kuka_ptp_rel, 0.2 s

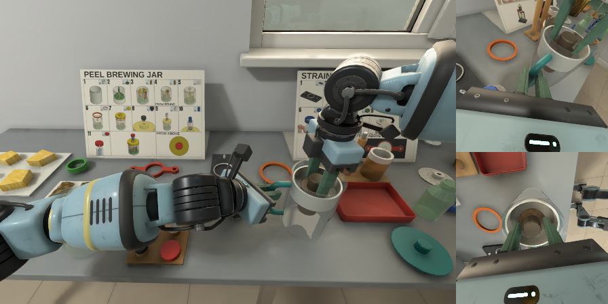R joints 142 37 -105 96 -75 86 142, 540 -190 150, 0 0 -100, -100 -8 0, 45. L joints 103 22 -81 109 -143 46 44, 542 -99 111, 50 -71 -49, -82 -58 0, 14. Torso joints 328. Base. Camera 226 0 467, 79 0 -61, 0 -100 0

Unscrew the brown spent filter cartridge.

R: PTP_REL {A1 0.53, A2 -0.05, A3 -0.74, A4 0.05, A5 0.35, A6 -0.50, A7 16.54}
L: GRIP(0.0)
